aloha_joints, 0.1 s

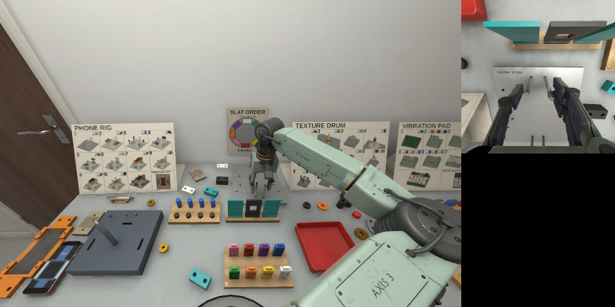R joints 70 98 -81 108 -79 96 -140, 678 -118 81, 0 0 -100, 0 100 0, 54. Torso joints 611. Base. Head 0 36. Camera 244 0 556, 81 0 -59, 0 -100 0
[1.216, 1.719, -1.422, 1.892, -1.381, 1.667, -2.446, 0.45, 0.611, 0.000, 0.000, 0.000, 0.001, 0.628]

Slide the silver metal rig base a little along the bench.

[1.218, 1.714, -1.428, 1.897, -1.387, 1.662, -2.446, 0.45, 0.611, 0.000, 0.000, 0.000, 0.002, 0.629]
